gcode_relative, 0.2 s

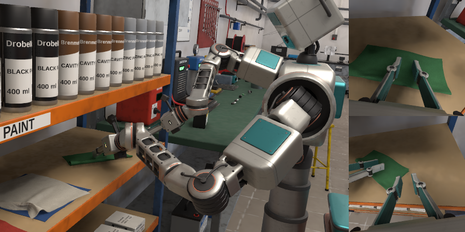R 619 84 983, 80 16 -59, 19 -98 0, 26. L 714 218 942, 71 -50 -50, -58 -81 0, 30. Camera 71 1442 1424, 28 -93 -23, -95 -31 9

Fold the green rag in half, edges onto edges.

T2 G91 G1 X0.1 Y0.2 Z-1.0
